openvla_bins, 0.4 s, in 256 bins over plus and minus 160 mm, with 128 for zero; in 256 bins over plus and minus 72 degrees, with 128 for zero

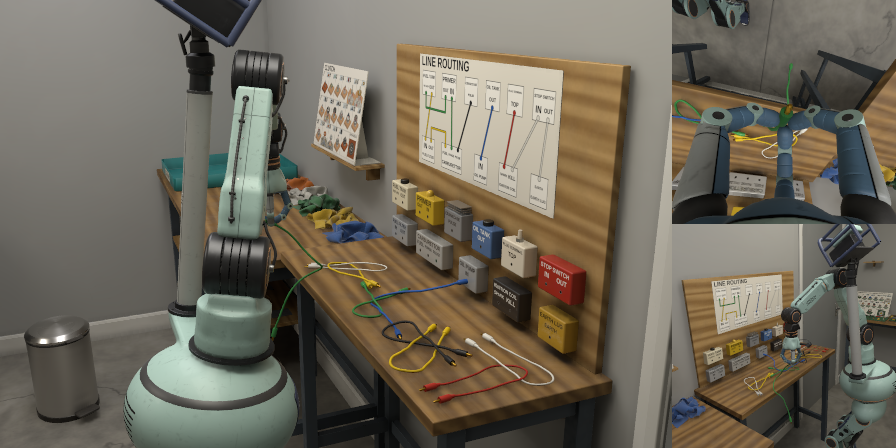R -166 1 1833, 2 95 30, -8 -30 95, 9, tips 0 -14 132, 9 9 131, -10 7 132. Base. Camera 714, -2 -96 -29

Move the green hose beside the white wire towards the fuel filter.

183 109 124 128 158 137 0 128 128 128 128 128 128 128 128 128 128 128 128
